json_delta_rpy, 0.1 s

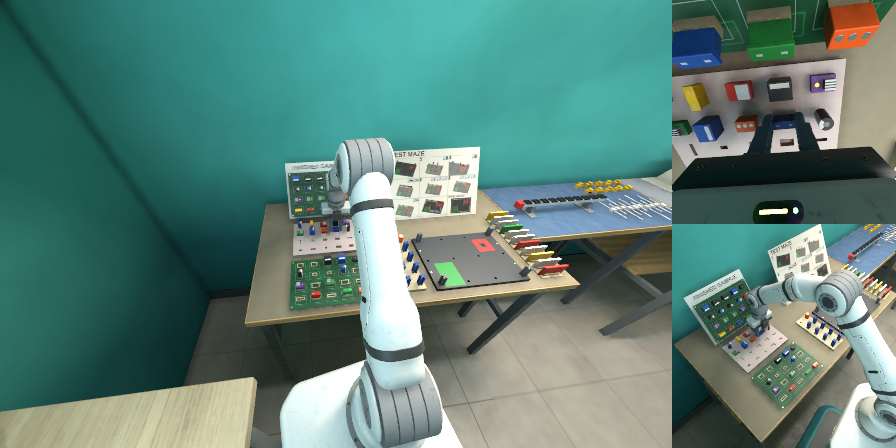R 661 -70 835, 0 0 -100, -18 -98 0, 28. Camera 4 126 1470, 71 -21 -67, -29 -96 0

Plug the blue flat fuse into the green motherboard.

{"arm": {"position": {"x": 0.0, "y": 0.0, "z": 6.0}, "grip": 0.00}}
